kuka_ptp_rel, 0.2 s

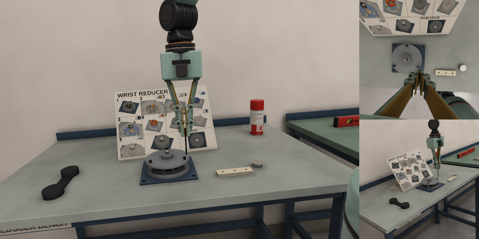R joints 54 25 129 1 27 -139, 359 -449 163, 0 1 -100, -100 9 0, 4. Torso joints 153. Base. Camera 428 221 367, -8 -97 -25, -99 9 -6

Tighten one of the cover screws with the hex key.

PTP_REL {A1 -0.85, A2 0.36, A3 -0.39, A4 -0.94, A5 -0.13, A6 -9.67}
GRIP(0.0)
